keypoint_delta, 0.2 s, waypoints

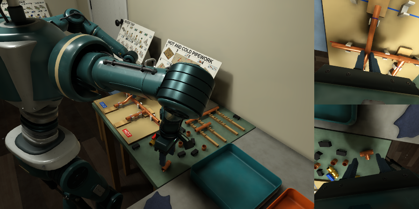R 41 623 541, -3 100 2, -54 0 -84, 53. L -124 622 973, 0 100 0, 57 0 -82, 14. Base. Camera 683, 0 58 82, 100 -1 0

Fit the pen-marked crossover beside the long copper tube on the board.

R500500500500500500500500500 L500496500492500512508500488 B500500500
